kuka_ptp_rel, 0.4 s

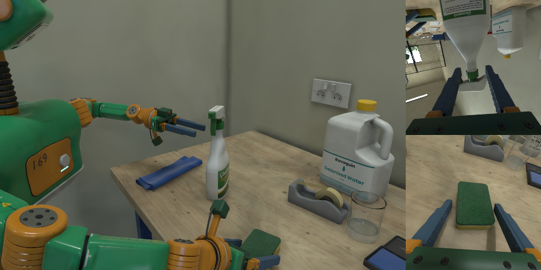R joints 78 15 -100 39 -27 32 -81, 575 6 26, 47 72 -51, 87 -49 11, 80. L joints 106 125 -113 136 120 -7 -44, 390 285 188, 95 -29 -9, 30 96 1, 45. Torso joints 795. Camera 572 -469 462, -20 92 -35, 98 21 -2

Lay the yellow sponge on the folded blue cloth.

R: PTP_REL {A1 -1.02, A2 -0.61, A3 0.89, A4 -1.55, A5 0.25, A6 0.65, A7 -1.42}
L: PTP_REL {A1 -0.01, A2 -0.06, A3 -0.01, A4 -0.03, A5 0.00, A6 0.03, A7 0.01}
